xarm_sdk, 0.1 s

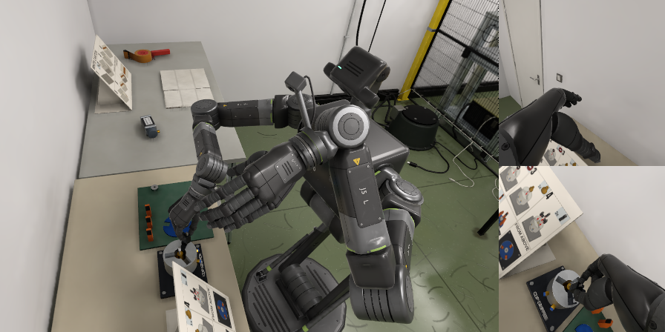R 494 -53 985, 3 1 -100, 95 31 4, 4, tips 15 34 124, 16 60 125, 6 45 63, -10 42 56, -22 42 51. L 498 189 1419, 60 -48 -64, -73 -66 -20, 96, tips 15 12 123, 21 -106 124, 4 -106 125, -13 -107 122, -28 -104 102. Base. Camera 653 534 1818, -38 -63 -67, -89 46 7
right.set_servo_cartesian([493.9, -52.6, 984.6, 178.0, 0.0, 108.0])
right.set_gripper_position(32)
right.move_thumb(15.0, 33.8, 123.8)
right.move_index(15.6, 60.2, 124.7)
right.move_middle(6.5, 44.6, 63.0)
right.move_ring(-10.4, 42.0, 56.2)
right.move_little(-22.1, 41.6, 50.8)
left.set_servo_cartesian([498.1, 188.6, 1419.3, -162.8, -48.0, -60.7])
left.set_gripper_position(850)
left.move_thumb(15.0, 12.0, 123.1)
left.move_index(21.1, -105.6, 124.2)
left.move_middle(4.0, -106.2, 125.3)
left.move_ring(-12.6, -106.9, 121.5)
left.move_little(-28.2, -104.4, 102.2)
base.move(0.0, 0.0, 0.0)

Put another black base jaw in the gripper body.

right.set_servo_cartesian([508.5, -17.7, 962.1, 177.1, -0.1, 107.7])
right.set_gripper_position(0)
right.move_thumb(15.5, 42.7, 121.4)
right.move_index(16.7, 51.2, 121.8)
right.move_middle(6.4, 44.1, 63.6)
right.move_ring(-10.1, 41.8, 56.5)
right.move_little(-21.8, 41.6, 50.7)
left.set_servo_cartesian([498.2, 189.8, 1419.1, -162.7, -48.0, -60.9])
base.move(-0.2, -0.1, 0.0)
